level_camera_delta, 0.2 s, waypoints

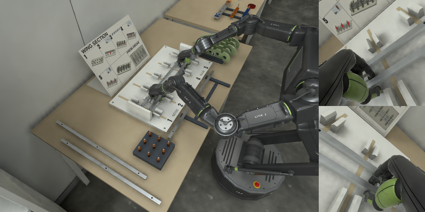R 151 870 1004, -1 100 0, -85 -1 52, 8, tips 16 31 123, 16 63 125, 7 45 65, -10 41 58, -22 40 52. L -8 868 736, -2 100 0, 86 2 -51, 11, tips 16 -28 125, 15 -65 125, 7 -44 64, -10 -42 58, -22 -41 52. Base. Camera 884, 0 78 62, 100 0 0

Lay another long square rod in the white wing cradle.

R501501500500500500506t499495501i499505500m500499506r500499503l501498504 L500500500500500500499t499500500i500499500m500502505r500501505l501502504 B500500500
